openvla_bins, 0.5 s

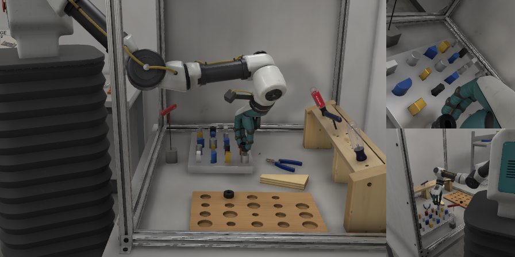R 149 41 1292, 1 94 33, -31 -31 90, 25, tips 15 25 124, 24 65 126, 6 66 126, -10 43 56, -22 42 51. Base. Camera 1315, -1 -95 -32

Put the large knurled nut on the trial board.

128 131 129 129 128 128 28 128 128 128 128 128 128 128 128 128 128 128 128 128 128 128 128 128 128
